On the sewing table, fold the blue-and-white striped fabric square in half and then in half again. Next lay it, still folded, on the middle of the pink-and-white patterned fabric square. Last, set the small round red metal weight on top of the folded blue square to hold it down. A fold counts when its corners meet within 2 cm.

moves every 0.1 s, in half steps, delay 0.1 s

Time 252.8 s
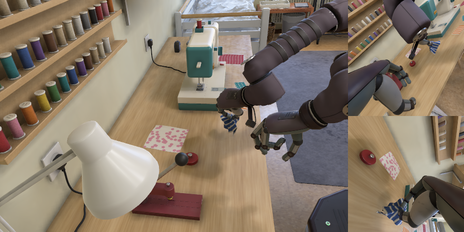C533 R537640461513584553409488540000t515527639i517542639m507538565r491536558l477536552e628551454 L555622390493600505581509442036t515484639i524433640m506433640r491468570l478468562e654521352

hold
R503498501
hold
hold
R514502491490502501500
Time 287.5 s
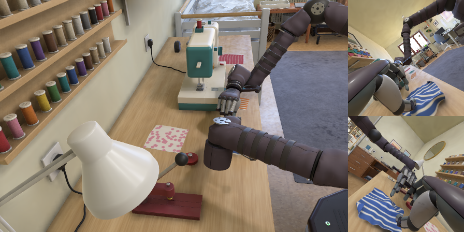C533 R538655466478577440473436428024t515514639i515570641m506535580r491532570l478532563e626571522 L542655449522577560473564428023t515486640i515430640m507465580r491468570l478468563e597611355

R502532499 L503532501
R502522499 L502524499
R502516499 L502518499
L502512499
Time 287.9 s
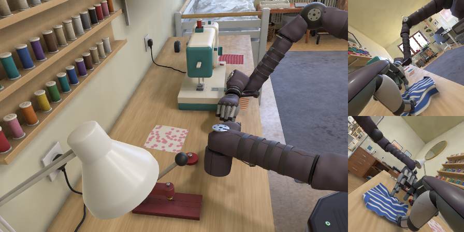C533 R538660466478577440473436428023t515514639i515570641m506535580r491532570l478532563e625574522 L542660449522576561473564428023t515486640i515430640m507465580r491468570l478468563e597613356

hold
R502502499 Lt500502500
Rt499498501
R502502499t499497501 Lt500503500
Lt500504500
Rt499495501 L501500496500494500500t500505501
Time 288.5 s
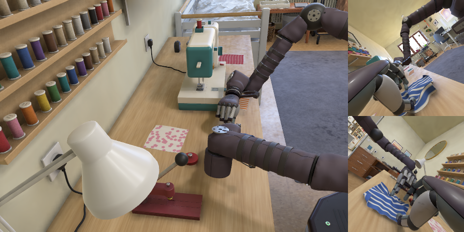C533 R538660466478577440473436428021t515517640i515570641m506535580r491532570l478532563e625574522 L542661450522577560473564428021t515484639i515430640m507465580r491468570l478468563e597613356

Rt499495500 L499500490500486500500t500499501i500503500
R502502499496500501500t499494500 L496494487502482499500t500497500i500504500
R503502501493504504500 L496484489504480499500t500496500i500504500
R503502503491506505500t499493501 L493470490506480498500t500496500i500504500
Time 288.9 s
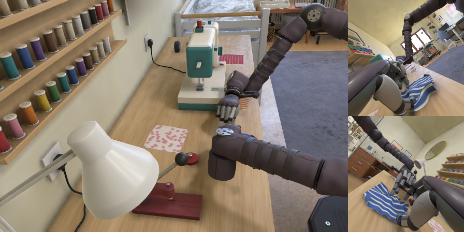C533 R538660466477576439473435429022t515516639i515570641m506535580r491532570l478532563e625575522 L540660448517576563480565427017t515481639i515434640m507465580r491468570l478468563e599613350

R503502503489510506500 L489462491508478499500t500501500i500501500
R503502503489510504500 L478466497510478499500t500496500i500505499m500500498r500500498l500500499
R503502503489508504500t499493500 L469476502512478498500t500499500i500501500m500500499r500501500l501500500
Rt499493500 L468492510510476499500t500495499i500504499m500500499r500500499l500500499
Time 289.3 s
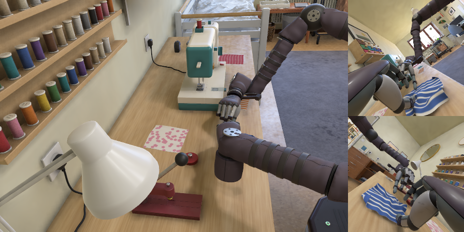C533 R538660467472571436471430435022t515515640i515570641m506535580r491532570l478532563e626576525 L536654448509572568490569428012t515478639i515438640m507465579r491468569l478468562e602612345

L473504513506474500500t500499500i500500501m500500501r500500501l500500501
R502502499499502503500 L483514514502478499500t500496499i500504499m500500499r500499499l500500499
Rt498493500 L492524509500484500500t500502501i500499501m500500501r500500501l500500501
L497530503
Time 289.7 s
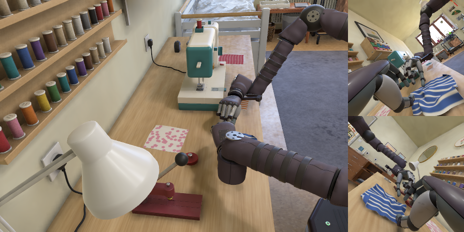C533 R538660467470570435471428436023t515514639i515570641m506535580r491532570l478532563e626577525 L532656450500571571500571429008t515476639i515440640m507465579r491467569l478468562e603614343

R502504499500500500500 L499530498
Rt498493501 L499524496
L500516494
L496510489
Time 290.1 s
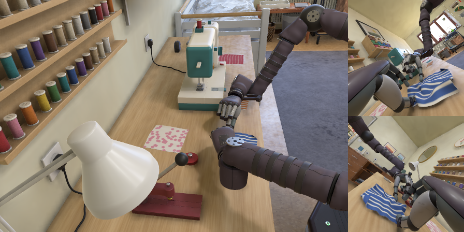C533 R538660467470570435471428437023t515514640i515570641m506535580r491532570l478532563e626577525 L531661449499571571501571429012t515478640i515438641m507465580r491468570l478468563e603617344

L495504485
L491500480
L491500478
Rt498492500 L489500478
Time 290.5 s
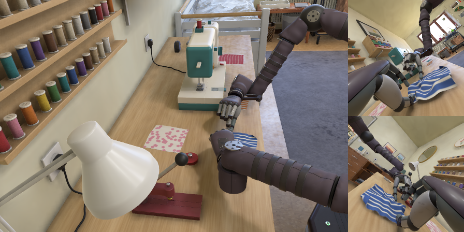C533 R538660467470570435471428436023t515514640i515570641m506535580r491532570l478532563e626577525 L530661446499571571501571429010t515476640i515438641m507465580r491468570l478468563e603617344

L492500482t499503500
L494500489
L498498494t499504500
hold
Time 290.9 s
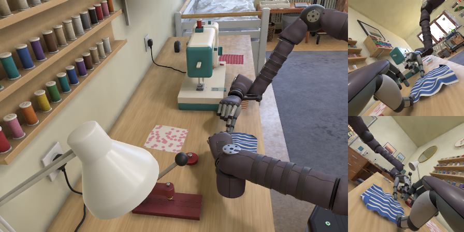C533 R538660467470570435471428436023t515514639i515570641m506535580r491532570l478532563e626577525 L529662444499571571501571429010t515476639i515438641m507465580r491468570l478468563e603617344

Lt499505501
Rt498493501
R501502502t498494501 Lt500508501i500497500
R503494501t499494500 L502490499t500514500i500492500
R500482500t499494500 L502478499t500516500
R501470502 L508464498t499515500
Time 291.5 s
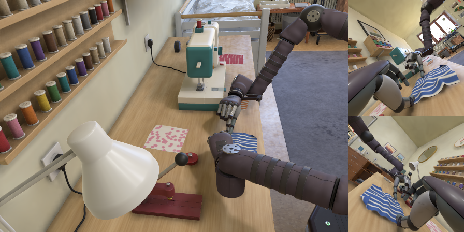C533 R538659467470570435471428436025t514512640i515570641m506535580r491532570l478532563e626576525 L529661444499571571501571429018t515482639i515433641m507465580r491468570l478468563e603616343

R499462504t500499500 L516456497t499511500
R497466505t501504500 L528458503490504501500t500501500
R497476503t501505500 L542468512476508504500t501494500e500434485
R494486500 L553478521461510504500t501492500e494406496
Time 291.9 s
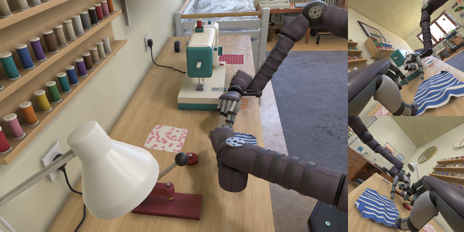C533 R538654468470570435471428436026t514511640i515570641m506535580r491532570l478532563e627572525 L532654444500573568500568427031t515493639i515430641m507465580r491468570l478468563e604609340

R493492498 L560482525454512506500
R492496494508498498500 L563486526449514506500
R493496490517496495500 L565490525449514506500
R490496482529492491500 L565496525449514506500
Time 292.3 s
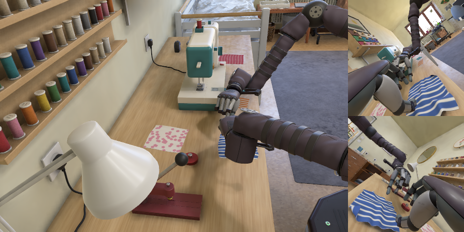C533 R536653467471572436471430435024t515513640i515570641m506535580r491532570l478532563e627572523 L542653447501589546492546412024t515487639i515430641m507465580r491468570l478468563e603588342

R490496474538490488500 L565502525449514506500
R488498470548488485500 L560506525451514505500
R488498468551486484500 L556508524455512504500
R485500467553486483500 L546508519461510504500
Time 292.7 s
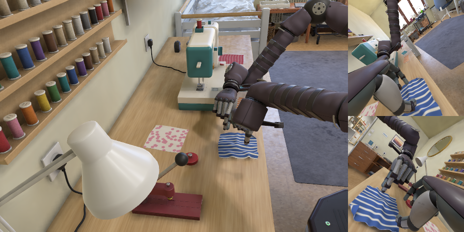C533 R535654464481586453471450419024t515514640i515570641m506535580r491532570l478532563e624565513 L552654450501598518483518403024t515486639i515430641m507465580r491468570l478468563e603570354

R485500465555486482500 L538508515470508503500
R485500467553488483500 L526504509480504504500
R488498468548490485500
R491500473540490487500
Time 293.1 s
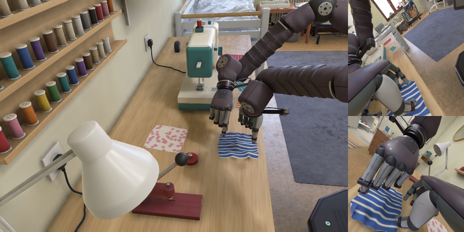C533 R532655460494598482475481405024t515514640i515570641m506535580r491532570l478532563e620562496 L558656451500600501479501402024t515486639i515430641m507465580r491468570l478468563e603563361

R493500479532492490500
R496500487521494493500
hold
hold
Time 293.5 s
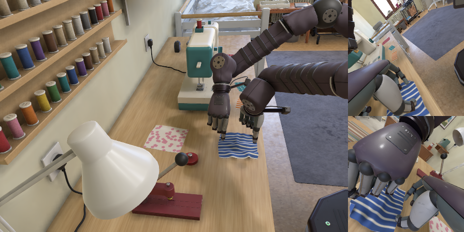C533 R531655457500600499479500402024t515514640i515570641m506535580r491532570l478532563e618563488 L558655451499600500479500402024t515486639i515430641m507465580r491468570l478468563e603563361

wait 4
L502500499
hold
hold
hold
R500514487500494500500 L496514495500494500500
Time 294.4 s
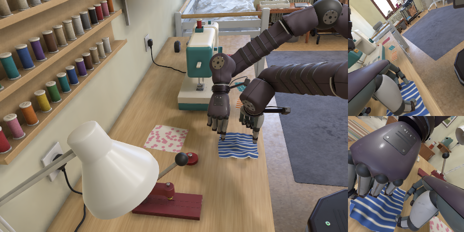C533 R531655457500600500479500402024t515514640i515570641m506535580r491532570l478532563e618563488 L558656451500600500479500402024t515486639i515430641m507465580r491468570l478468563e603563361

R497530478500488500500 L493530490500488500500
R497542478500488500500 L493542490
R498542488e484538501 L496540495500494500500
R501534497 L500532500
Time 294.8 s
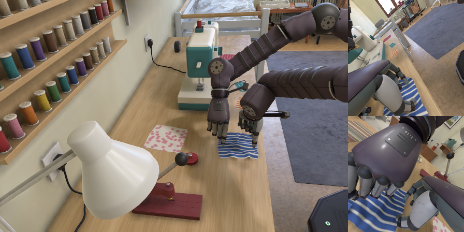C533 R531661454501600500484500401024t515514640i515570641m506535580r491532570l478532563e615569486 L557661450500600500484500401024t515486639i515430641m507465580r491468570l478468563e602565361

R503524501 L503524501
R504514499
L501506497t500503500i500501500
Ri500501500 Lt500498500i500505499m500500498r500500498l500500499
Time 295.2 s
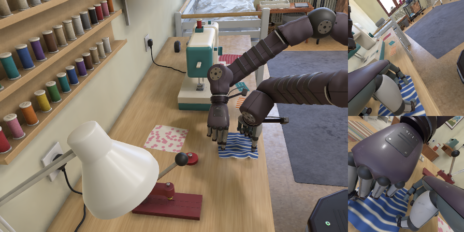C533 R531664454500600500485500401024t515513640i515569640m506535580r491532570l478532563e615570487 L557664450500600500485500401024t515487639i515431640m507465580r491468570l478468563e602565362

Lt500494500i500509498m500500496r500500496l500500497
Rt500501500i500502500 Lt500492499i500510498
Rt500505500i500496500 Lm500500496r500500496l500500497
Lt500492499i501505499m500500496r500499496l500499497
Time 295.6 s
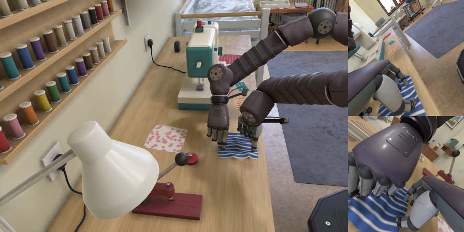C533 R530664454500600500485500401024t515513640i515569640m506535580r491532570l478532563e615571487 L557664450500600500485500401015t515483639i515440638m507465576r491468567l478468560e602565362

Lt501493500i501505500m500500496l500499497
Rt500504500i500496500 Lt500494500m500500496r500499497l500499497
Rt500504500i500496500 Lt500494500i500504500m500500496r500499497l500499497
Rt500504500i500496500 Lt500494499i500504499m500500496r500499497l500499497
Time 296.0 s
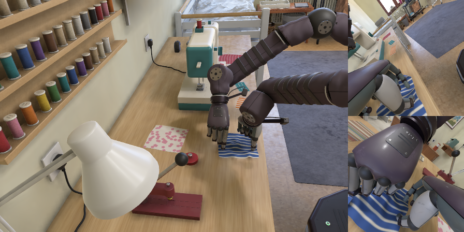C533 R530664454500600500485500401018t515517640i515564640m506535580r491532570l478532563e615571487 L557665450499600500485500401007t515477638i516446638m507465571r491467562l478467556e602565362

Rt500504500i500496500 Lt500494499i500504499m500499496r500499497l500499497
Rt500505500i500496500 Lt501494500i500503500r500499497
Ri500496500 Li500503500m500498498r500498498l499499498
Rt500499500i500496500 Lt500496500l499499499
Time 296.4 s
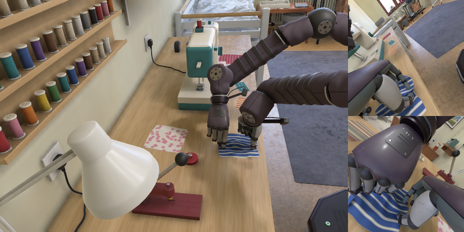C533 R530664454500600500485500401012t515520640i515560640m506535580r491532570l478532563e615570487 L557665450499600500485500401000t515472638i516450638m507464566r491465558l478466553e602566362

Ri500496500 Lt500495500i500503500l499499499
Ri500495500 Li500503500l500499500
Lt500495500i500503500
Ri500495500 Lt500495499i500504499
